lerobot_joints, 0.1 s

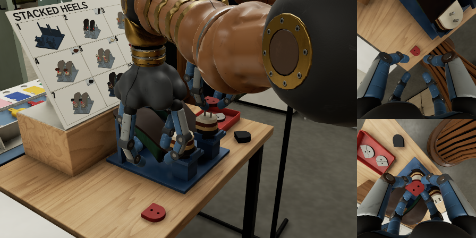R joints 12 -17 -5 109 -2 -92 -92, 406 -275 171, 0 0 -100, 10 100 0, 39, tips 0 -30 179, 29 0 179, 0 29 179, -31 0 179. L joints -39 -6 2 99 0 -92 122, 408 -5 163, 0 0 -100, -8 -100 0, 58, tips 0 38 179, 39 0 179, 0 -39 179, -38 0 179. Torso joints 802. Camera 59 504 529, 45 -78 -44, -87 -49 -1
{"right_j1.pos": 12.1, "right_j2.pos": -16.7, "right_j3.pos": -4.6, "right_j4.pos": 108.9, "right_j5.pos": -1.5, "right_j6.pos": -92.2, "right_j7.pos": -92.1, "right_grip.pos": 20, "right_thumb_x.pos": 0.0, "right_thumb_y.pos": -29.6, "right_thumb_z.pos": 178.7, "right_index_x.pos": 29.2, "right_index_y.pos": 0.0, "right_index_z.pos": 178.6, "right_middle_x.pos": 0.1, "right_middle_y.pos": 29.5, "right_middle_z.pos": 179.0, "right_ring_x.pos": -30.5, "right_ring_y.pos": -0.3, "right_ring_z.pos": 178.9, "left_j1.pos": -39.1, "left_j2.pos": -6.2, "left_j3.pos": 1.9, "left_j4.pos": 98.7, "left_j5.pos": 0.2, "left_j6.pos": -92.2, "left_j7.pos": 122.4, "left_grip.pos": 30, "left_thumb_x.pos": 0.0, "left_thumb_y.pos": 38.4, "left_thumb_z.pos": 178.6, "left_index_x.pos": 39.2, "left_index_y.pos": -0.4, "left_index_z.pos": 178.6, "left_middle_x.pos": 0.1, "left_middle_y.pos": -39.0, "left_middle_z.pos": 178.8, "left_ring_x.pos": -38.4, "left_ring_y.pos": -0.2, "left_ring_z.pos": 178.9, "t1.pos": 801.5}

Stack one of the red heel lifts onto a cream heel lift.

{"right_j1.pos": 11.8, "right_j2.pos": -16.6, "right_j3.pos": -5.0, "right_j4.pos": 107.4, "right_j5.pos": -1.4, "right_j6.pos": -90.7, "right_j7.pos": -91.5, "right_grip.pos": 13, "right_thumb_x.pos": 0.0, "right_thumb_y.pos": -20.6, "right_thumb_z.pos": 174.8, "right_index_x.pos": 17.1, "right_index_y.pos": 0.8, "right_index_z.pos": 173.5, "right_middle_x.pos": -0.6, "right_middle_y.pos": 15.5, "right_middle_z.pos": 173.0, "right_ring_x.pos": -16.1, "right_ring_y.pos": 0.0, "right_ring_z.pos": 172.5, "left_j1.pos": -39.2, "left_j2.pos": -6.1, "left_j3.pos": 1.9, "left_j4.pos": 98.6, "left_j5.pos": 0.2, "left_j6.pos": -92.2, "left_j7.pos": 122.5, "left_grip.pos": 30, "left_thumb_x.pos": 0.0, "left_thumb_y.pos": 38.1, "left_thumb_z.pos": 178.5, "left_index_x.pos": 39.3, "left_index_y.pos": -0.4, "left_index_z.pos": 178.5, "left_middle_x.pos": 0.1, "left_middle_y.pos": -39.2, "left_middle_z.pos": 178.8, "left_ring_x.pos": -38.2, "left_ring_y.pos": -0.2, "left_ring_z.pos": 178.9, "t1.pos": 801.5}
